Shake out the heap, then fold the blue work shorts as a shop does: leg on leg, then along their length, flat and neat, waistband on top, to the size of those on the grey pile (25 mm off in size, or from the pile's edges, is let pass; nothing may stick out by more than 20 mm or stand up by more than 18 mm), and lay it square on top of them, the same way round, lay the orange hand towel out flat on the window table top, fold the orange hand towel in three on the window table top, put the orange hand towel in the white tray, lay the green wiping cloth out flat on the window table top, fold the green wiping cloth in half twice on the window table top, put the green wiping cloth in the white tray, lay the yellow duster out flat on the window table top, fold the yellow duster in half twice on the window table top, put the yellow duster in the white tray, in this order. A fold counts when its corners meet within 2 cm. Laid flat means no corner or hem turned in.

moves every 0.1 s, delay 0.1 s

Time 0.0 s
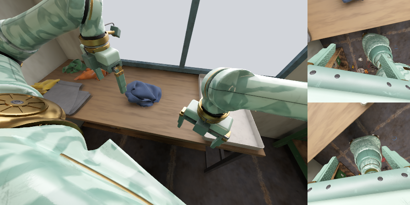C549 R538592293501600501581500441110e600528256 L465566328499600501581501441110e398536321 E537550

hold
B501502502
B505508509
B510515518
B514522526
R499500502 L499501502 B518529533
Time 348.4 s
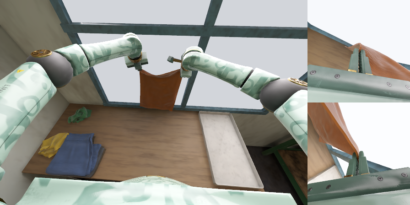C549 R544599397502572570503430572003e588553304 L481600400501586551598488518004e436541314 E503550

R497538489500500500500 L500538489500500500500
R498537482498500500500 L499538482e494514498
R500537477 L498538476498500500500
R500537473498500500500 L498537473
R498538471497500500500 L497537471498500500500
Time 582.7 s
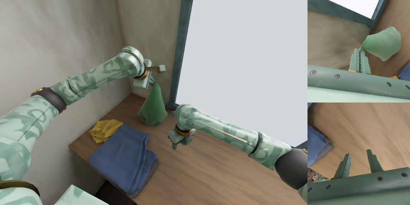C541 R532630318499600501587501550040e589572275 L500574373532570565477572434002e417560320 E520542

R500489499e500484500 L499490498e497488498
R500484499e500477500 L499483498e498482497
R500479499e499473499 L500478498e499479497
R500474500e499470499 L500474499e500476497
R500473500e499470499 L500473499e500475497
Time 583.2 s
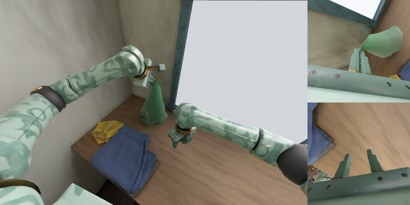C541 R533629320499600501587500550040e590568276 L500573374531570565477572434002e417559321 E520542

R500475499e499472499 L500475499e500476497
R500479499e498476498 L500479499e500479497
R500480500e498478498 L500480500e500480497
R500481500e498479498 L500481500e500480497
R499480500e498477498 L500479499e500479497
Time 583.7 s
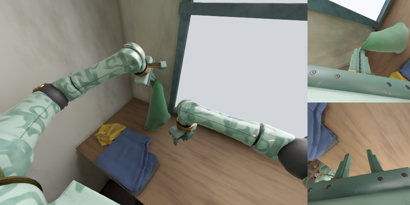C541 R534628322499600501587501550040e590565278 L501572377532570565477572434002e419558322 E520542

R499479499e498476498 L500478499e500479497
R500477499e499476498 L500478499e500478497
R500479499e498478498 L500480500e499479497
R500479500e498477498 L500479500e500479498
R500479500e498477498 L500479500e500479498
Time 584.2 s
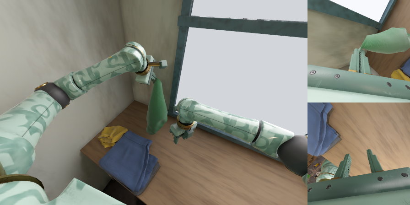C541 R534628324499600501587501550040e590564280 L502572379532570565477572434002e420557323 E520542

R500479500e499477498 L500479499e500478498
R500480499e499478499 L500479499e500479498
R500480499e499479499 L500480499e500480498
R500480500e499478499 L500480500e500480498
R500481500e499479499 L500481500e500480498
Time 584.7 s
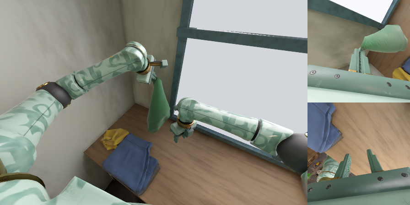C541 R535628326499600501587500550040e589563280 L502573381531570565477572434002e421557323 E520542

R500485499e498482498 L500485499e499482498
R500491499e498488499 L500491499e499488498
hold
hold
hold
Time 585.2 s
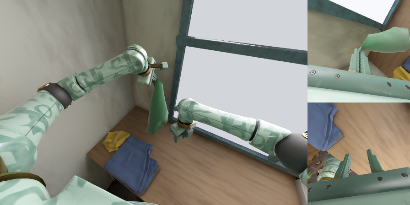C541 R535630327499600501587501550040e589564281 L503575382532570565477572434002e421558324 E520542

hold
hold
hold
hold
hold
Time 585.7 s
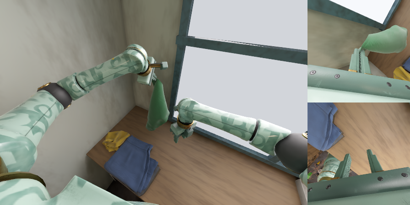C541 R535630327499600501587501550040e589564281 L502575382532570565477572434002e421558323 E520542

hold
hold
B500499499
B499493497
B497484493
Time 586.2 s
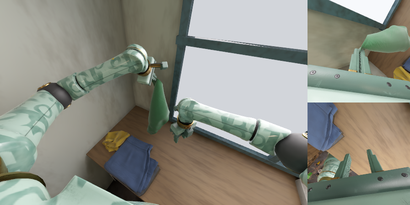C541 R535630327499600501587501550040e589564281 L503575382532570565477572434002e421558323 E520542

B495474488
B494466484
B493459481
B492454479
B491451477
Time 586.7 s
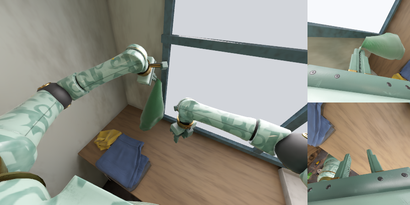C541 R535630327499600501587500550040e589564281 L503575382532570565477572434002e421558323 E520542

B490449476
B490449476
B491450477
B492454479
B493459481
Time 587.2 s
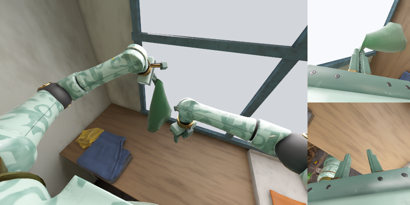C541 R535630327499600501587501550040e589564281 L502575382531570565477572434002e420558324 E520542

B494466484
B495474488
B497483492
B499492496
hold
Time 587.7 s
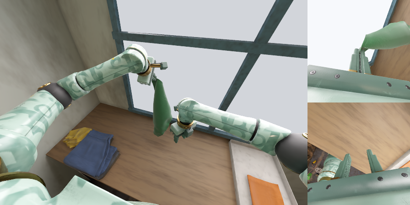C541 R535630327499600501587501550040e588564281 L502575382531570565477572434002e420558324 E520542

hold
hold
hold
hold
hold
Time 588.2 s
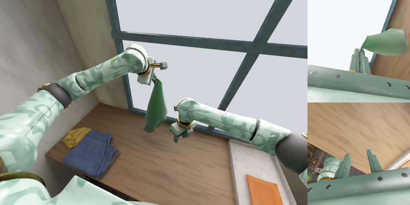C541 R535630327499600501587501550040e589564281 L502575382532570565477572434002e421558323 E520542

hold
hold
hold
hold
hold
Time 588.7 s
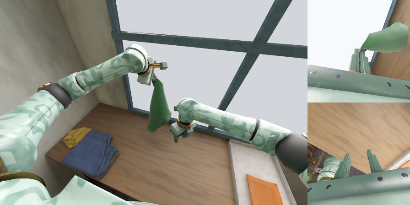C541 R535630327499600501587501550040e589564281 L503575382532570565477572434002e421558323 E520542

hold
hold
hold
E491497
E472490
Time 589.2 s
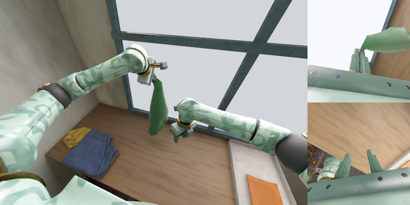C541 R535630327499600501587501550040e589564281 L503575382532570565477572434002e421558323 E520542

E454484
E451484
E465489
hold
hold
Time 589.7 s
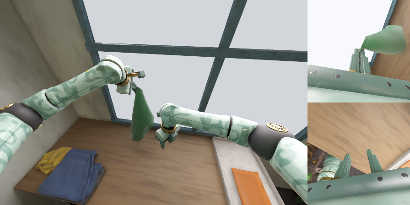C537 R517631330499600501576501565040e578565295 L474576378519570569490572431002e405559306 E509538

hold
hold
hold
hold
hold
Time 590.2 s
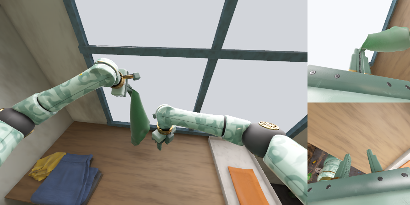C537 R514632331499600500574501567040e576565297 L471576377517570570491572431002e403559303 E508538

hold
hold
hold
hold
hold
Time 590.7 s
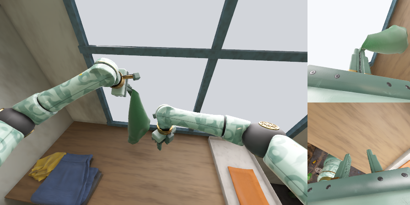C537 R514632331499600500574501567040e576565297 L471576377517570570491572431002e403559303 E508538

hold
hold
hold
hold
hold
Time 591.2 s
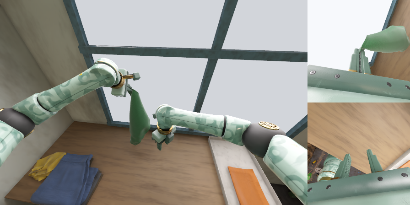C537 R514632331499600500574501567040e576565297 L471576377517570570491572431002e403559303 E508538

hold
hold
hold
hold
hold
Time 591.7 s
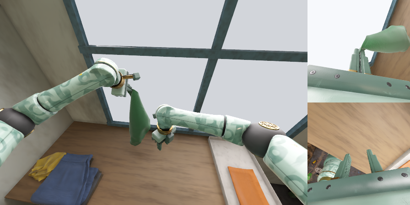C537 R514632331499600500574501567040e576565297 L471576377517570570491572431002e403559303 E508538

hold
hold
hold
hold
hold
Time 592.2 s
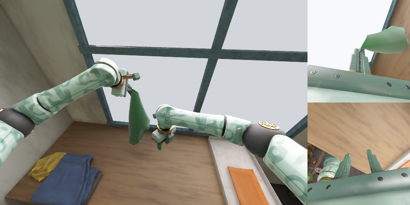C537 R514632331499600500574501567040e576565297 L471576377517570570491572431002e403559303 E508538

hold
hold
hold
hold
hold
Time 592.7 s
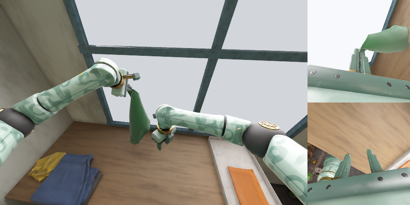C537 R514632331499600500574501567040e576565297 L471576377517570570491572431002e403559303 E508538

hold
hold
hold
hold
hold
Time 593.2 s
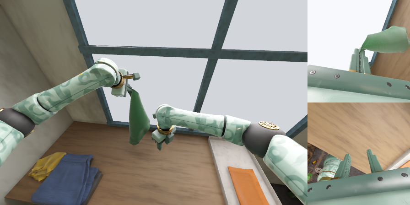C537 R514632331499600500574501567040e576565297 L471576377517570570491572431002e403559303 E508538

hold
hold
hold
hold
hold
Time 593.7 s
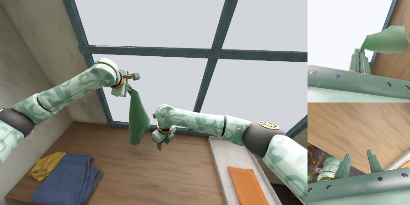C537 R514632331499600500574501567040e576565297 L471576377517570570491572431002e403559303 E508538

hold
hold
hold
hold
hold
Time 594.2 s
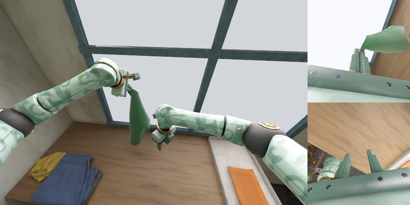C537 R514632331499600500574501567040e576565297 L471576377517570570491572431002e403559303 E508538

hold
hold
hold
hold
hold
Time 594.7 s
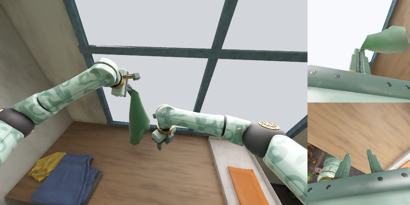C537 R514632331499600500574501567040e576565297 L471576377517570570491572431002e403559303 E508538

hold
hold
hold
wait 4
R501499499498503502500 L500499498500501500500
R502499497496506503503 L501499497500502500500
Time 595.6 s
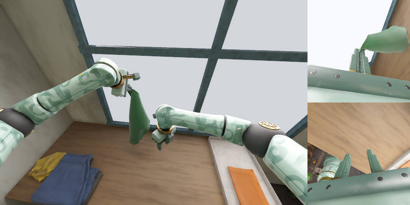C537 R514632331499600500574501567040e576565297 L471576377517570570491572431002e403559303 E508538

R504500495493509505500 L501499495499504500500
R504501494491512507496 L502499493499505501500
R505501494490513508500 L502500493499505501500
R506500494490513508496 L502500493499505501500
R506500494491514508500 L502499493499505500500
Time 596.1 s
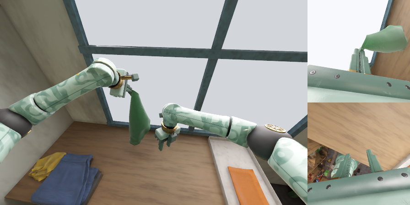C537 R516632329488599488584516551039e581567295 L471576375521571568486571431002e401559302 E508538

R506500495491514508500 L501499492499505500500
R506499495490513508500 L501499492499505501500
R505500494490513508500 L502500492499505501500
R505500494490513507500 L502500493499505500500
R505499495490513507503 L502500493499505500500
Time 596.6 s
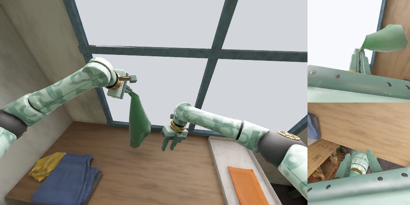C537 R519632326469592477590536524038e588570292 L472576371526572564479569431002e399559301 E508538

R505498495490514508500 L501499493499505501500
R505498495490514508500 L501499492499505501500
R505498496491513508495 L502500492499505501500
R505498497491513508500 L502501494499505500500
R505498497490513508500 L501500494498505500500
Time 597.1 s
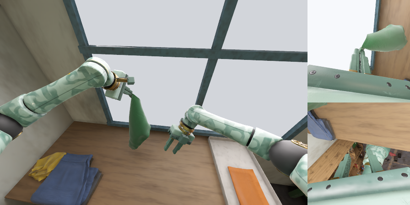C537 R521631324451582471586550494038e595573287 L473576368531573560472568432002e397558300 E508538

R505499497490513508500 L501499494499505501500
R506498497490514508500 L502499493499505501500
R506498495490514507500 L502499493499505500500
R506498495491513507500 L502499492499505500500
R505499496491513508503 L502499492499505501500
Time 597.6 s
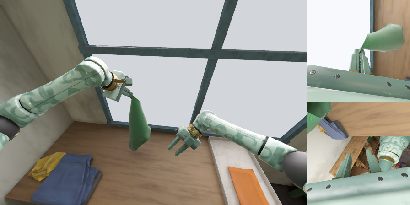C537 R524630322433568472573557463036e602577281 L474576364536575555465566433002e396558299 E508538

R505499497490513508500 L502500492499505501500
R506499497490513508497 L501500493499505501500
R507499498490514508500 L501500493499505500500
R506498498490514508500 L501500493499505500500
R506498497491513508500 L502500492499505501500
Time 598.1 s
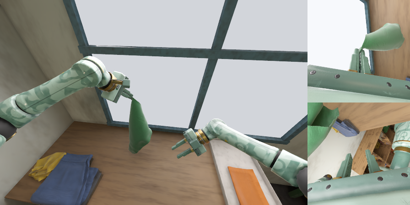C537 R527629321418553479553557437034e608582273 L475576361540576551459565436002e395558298 E508538

R506498497491513508500 L502500492499505501500
R507498498490513508500 L502500493499505501500
R507498499490514508500 L501500493499505500500
R506499499491514508503e506512478 L501499493499505500500
R506499499491513508500e503515476 L502500492498505500500
